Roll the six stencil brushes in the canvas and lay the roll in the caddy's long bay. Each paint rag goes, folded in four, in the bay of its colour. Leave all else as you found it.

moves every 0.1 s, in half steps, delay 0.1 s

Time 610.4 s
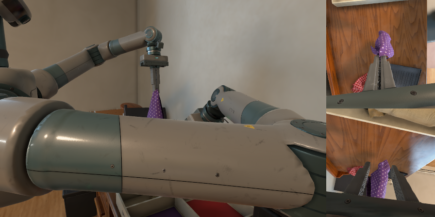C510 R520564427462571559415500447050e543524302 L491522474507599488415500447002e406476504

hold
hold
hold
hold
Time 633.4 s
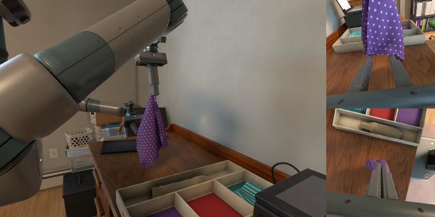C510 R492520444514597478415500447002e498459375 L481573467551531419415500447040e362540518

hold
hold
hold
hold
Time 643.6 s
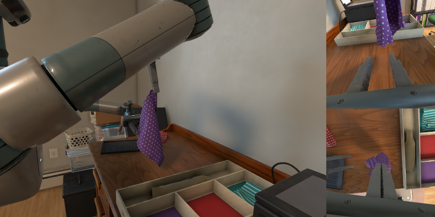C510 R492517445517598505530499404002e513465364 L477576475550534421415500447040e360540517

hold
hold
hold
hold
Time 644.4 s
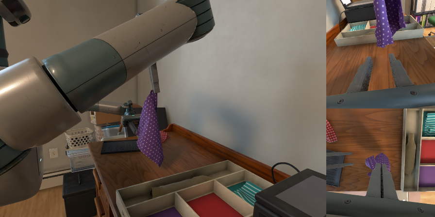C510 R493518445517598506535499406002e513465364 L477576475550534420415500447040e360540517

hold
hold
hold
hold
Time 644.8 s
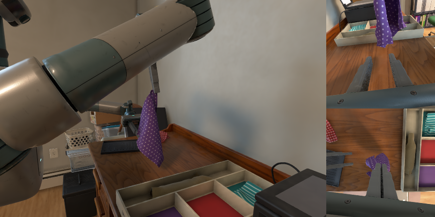C510 R493518445517598506535499406002e513465364 L477576475550534420415500447040e360540517

hold
hold
hold
hold
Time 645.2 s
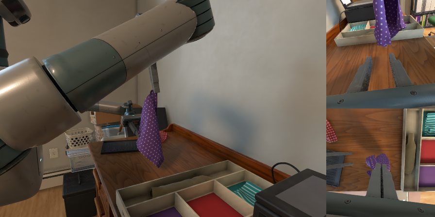C510 R493518445517598506535499406002e513465364 L477576475550534420415500447040e360540517

hold
hold
hold
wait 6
L492492493500496500492
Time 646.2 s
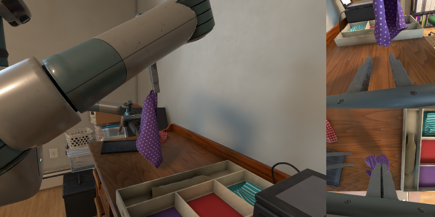C510 R493518445517598506535499406002e513465364 L477576475550534420415500447040e360540517

L485488490498492499500
L475480484497488496500
L470476479497484496500
L468474476497480496500
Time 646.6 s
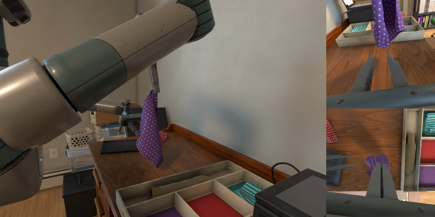C510 R493518445517598506535499406002e513465364 L475574474554533422418500443032e355538517

R500498496 L467472473495478497500
R500498496 L470472472495478497500
L476470469496478495500
L484470462496480495500
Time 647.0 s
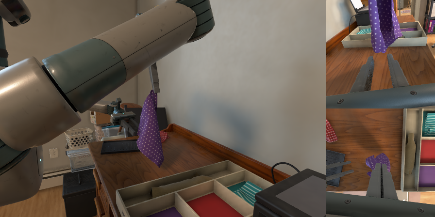C510 R493518445517598506534499406002e513465364 L469569469564530430426500433032e342534515

L491468454496480495500
L499470447496480495500
L507474445496480495500
L517482448497486496500
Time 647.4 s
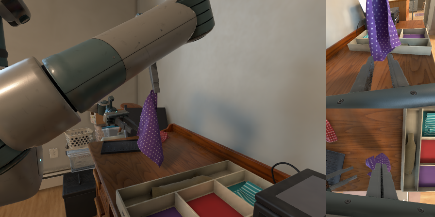C510 R493517445517598506534499406002e513465364 L468563461575526439437500422032e334530512

L527492455497492496500e528504511
L534502464e541506516
L535506469e546508516
L530508475e542514511
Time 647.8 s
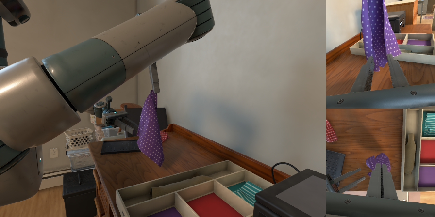C510 R493517445517598506535499406002e513465364 L472562454579524443441500419032e338531514

L523508483
L513504489
hold
hold
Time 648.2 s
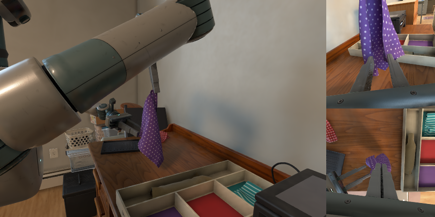C510 R493517445517598506535499406002e513465364 L477564451579524443441500419032e344533515

hold
hold
hold
hold
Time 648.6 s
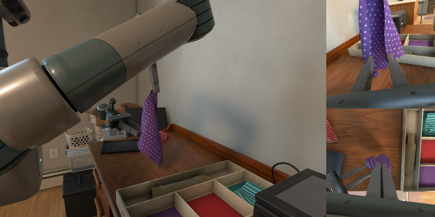C510 R493517445517598506535499406002e513465364 L477564451579524443441500419032e344533515

hold
hold
hold
hold
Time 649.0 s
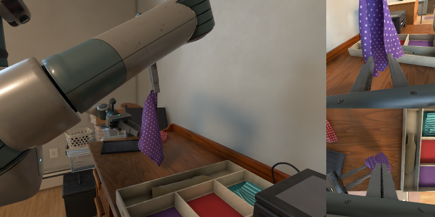C510 R493517445517598506535499406002e513465364 L477564451579524443441500419032e344533515

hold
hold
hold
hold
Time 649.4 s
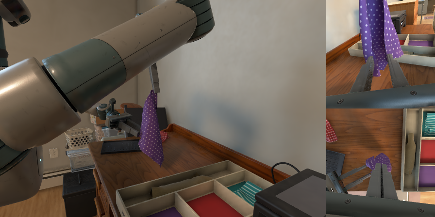C510 R493518445517598506535499406002e513465364 L477564451579524443441500419032e344533515

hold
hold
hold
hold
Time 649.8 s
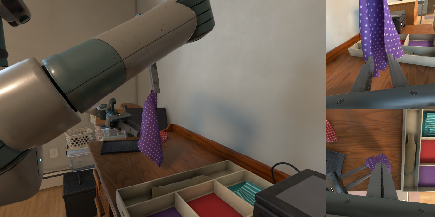C510 R493518445517598506535499406002e513465364 L477564451579524443441500419032e344533515

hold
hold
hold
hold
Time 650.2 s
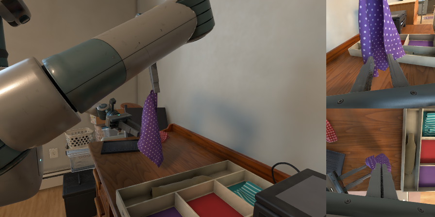C510 R493517445517598506535499406002e513465364 L477564451579524443441500419032e344533515

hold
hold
L499498497502498501512
L496498495
L492498493
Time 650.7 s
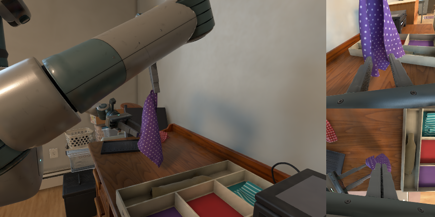C510 R493518445517598506535499406002e513465364 L476564451579524443442500419044e344532516

L492498493
L495498493
L498498492
L500498491
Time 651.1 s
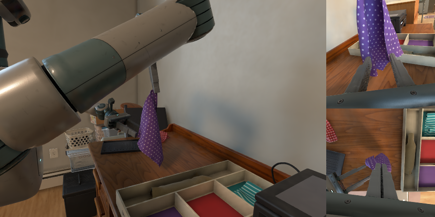C510 R493517445517598506535499406002e513465364 L475564450579525444442500419044e343531515

hold
L501498494
hold
hold
hold
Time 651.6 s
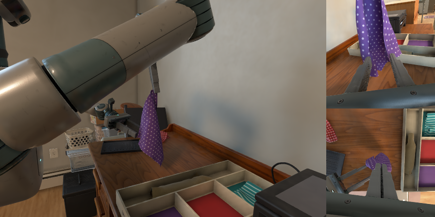C510 R493518445517598506535499406002e513465364 L476564449579525444442500419044e344531516

hold
hold
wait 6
L496498500500500500496
L489496503
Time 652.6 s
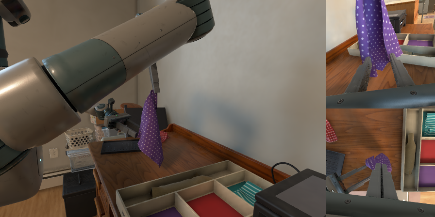C510 R493517445517598506535499406002e513465364 L476564449579525444442500419043e344531515

L482494508
L476494510
L475492512
L476492514
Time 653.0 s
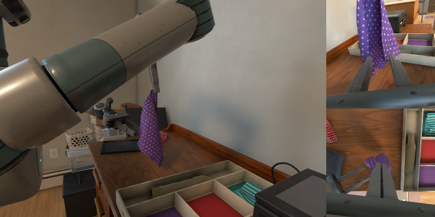C510 R493517445517598506535499406002e513465364 L472563451579525444442500419040e338531514

L480492512
L485494510
hold
hold
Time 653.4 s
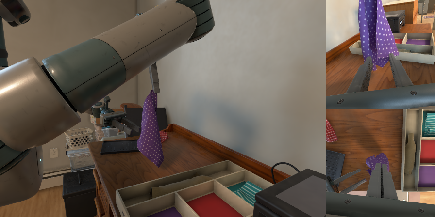C510 R493517445517598506535499406002e513465364 L469562454579525444442500419040e335530513

L499498497
hold
hold
hold
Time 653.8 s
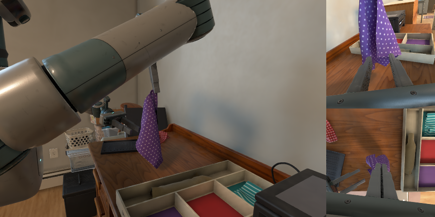C510 R493518445517598506535499406002e513465364 L469562454579525444442500419040e334530513

hold
hold
hold
hold
